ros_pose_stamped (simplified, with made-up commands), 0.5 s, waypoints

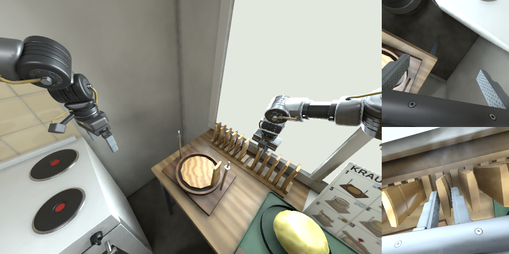R 624 -324 169, 19 -17 -97, -66 -75 0, 20. L 443 363 342, 0 0 -100, 41 91 0, 110. Base. Camera 136 8 682, 78 7 -62, 9 -100 0
right_pose: {position: {x: 0.6243, y: -0.3235, z: 0.1687}, orientation: {x: 0.927, y: -0.353, z: 0.121, w: 0.045}}
right_gripper: {position: 0.0203}
left_pose: {position: {x: 0.4426, y: 0.3626, z: 0.3419}, orientation: {x: -0.212, y: -0.977, z: 0.000, w: 0.000}}
left_gripper: {position: 0.1100}
base: {forward: 0.0000, left: 0.0000, turn_left: 0.000}

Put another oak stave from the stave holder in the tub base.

right_pose: {position: {x: 0.6238, y: -0.3230, z: 0.1760}, orientation: {x: 0.927, y: -0.353, z: 0.121, w: 0.044}}
right_gripper: {position: 0.0000}
left_pose: {position: {x: 0.4423, y: 0.3629, z: 0.3418}, orientation: {x: -0.212, y: -0.977, z: 0.000, w: 0.000}}
